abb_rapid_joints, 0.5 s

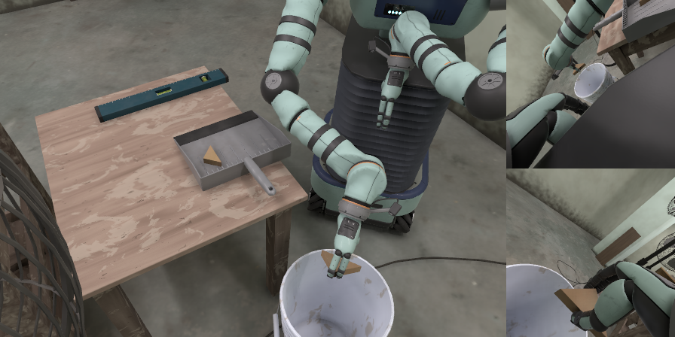R joints 73 24 -62 72 23 -81 109, 693 -54 508, 23 -5 -97, 95 -18 24, 34, tips 13 14 104, 18 59 105, 3 62 105. L joints 99 8 -99 136 150 164 -106, 277 -20 614, -9 0 -100, -100 0 9, 81, tips 13 10 103, 18 -89 104, 3 -90 105. Torso joints 43. Camera 1125 -92 1262, -64 -22 -74, -30 95 -3
T_ROB_R: MoveAbsJ [72.9,24.1,-62.2,71.6,22.7,-80.7,108.9], vmax, fine, tool0;
T_ROB_R: g_MoveTo 33.7;
T_ROB_R: Set_thumb [12.9,14.2,104.2];
T_ROB_R: Set_index [18.1,58.5,104.9];
T_ROB_R: Set_middle [3.0,62.4,105.4];
T_ROB_L: MoveAbsJ [98.8,7.8,-99.3,136.0,150.1,163.6,-105.8], vmax, fine, tool0;
T_ROB_L: g_MoveTo 80.6;
T_ROB_L: Set_thumb [12.7,10.3,103.3];
T_ROB_L: Set_index [17.8,-89.0,104.3];
T_ROB_L: Set_middle [3.4,-89.5,105.2];
Set_torso [43.1];

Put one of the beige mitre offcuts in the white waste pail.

T_ROB_R: MoveAbsJ [73.2,18.5,-65.3,58.6,15.2,-70.4,110.3], vmax, fine, tool0;
T_ROB_R: g_MoveTo 18.7;
T_ROB_R: Set_thumb [13.9,27.9,102.0];
T_ROB_R: Set_index [17.1,51.2,103.5];
T_ROB_R: Set_middle [3.3,56.4,104.2];
